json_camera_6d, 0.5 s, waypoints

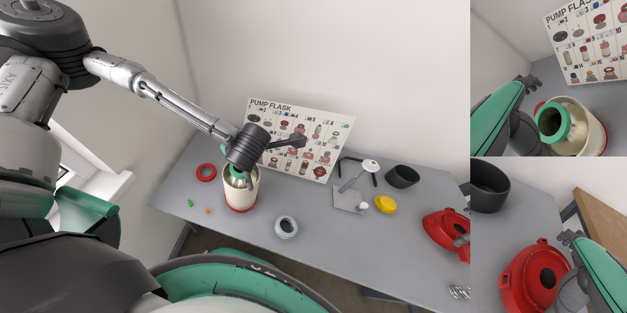R 765 244 535, 3 62 79, 79 -50 36, 96, tips 15 -36 106, 21 130 107, 4 130 108, -12 131 104, -31 125 83. L 25 27 469, 5 63 78, 20 76 -62, 96, tips 15 33 110, 21 -126 111, 4 -126 112, -13 -126 109, -30 -120 89. Base. Head 19 48. Camera 1344, -2 -61 -79
{"right": {"position": [0.765, 0.244, 0.535], "rotation": [-0.616, -0.608, 0.501, 0.787, -0.501, 0.360], "gripper": 0.096, "thumb": [0.015, -0.036, 0.106], "index": [0.021, 0.130, 0.107], "middle": [0.004, 0.130, 0.108], "ring": [-0.012, 0.131, 0.104], "little": [-0.031, 0.125, 0.083]}, "left": {"position": [0.025, 0.027, 0.469], "rotation": [0.978, -0.190, 0.085, 0.201, 0.756, -0.623], "gripper": 0.096, "thumb": [0.015, 0.033, 0.110], "index": [0.021, -0.126, 0.111], "middle": [0.004, -0.126, 0.112], "ring": [-0.013, -0.126, 0.109], "little": [-0.030, -0.120, 0.089]}, "base": [0.000, 0.000, 0.000], "head": [0.330, 0.839]}

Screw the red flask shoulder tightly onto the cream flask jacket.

{"right": {"position": [0.765, 0.253, 0.548], "rotation": [-0.616, -0.607, 0.502, 0.787, -0.502, 0.357], "gripper": 0.096, "thumb": [0.015, -0.033, 0.109], "index": [0.021, 0.127, 0.110], "middle": [0.004, 0.127, 0.111], "ring": [-0.012, 0.128, 0.107], "little": [-0.030, 0.122, 0.086]}, "left": {"position": [0.025, 0.027, 0.469], "rotation": [0.978, -0.190, 0.085, 0.201, 0.756, -0.623], "gripper": 0.096, "thumb": [0.015, 0.033, 0.111], "index": [0.021, -0.125, 0.111], "middle": [0.004, -0.126, 0.112], "ring": [-0.013, -0.126, 0.108], "little": [-0.030, -0.121, 0.087]}, "base": [0.000, 0.000, 0.000], "head": [0.330, 0.839]}
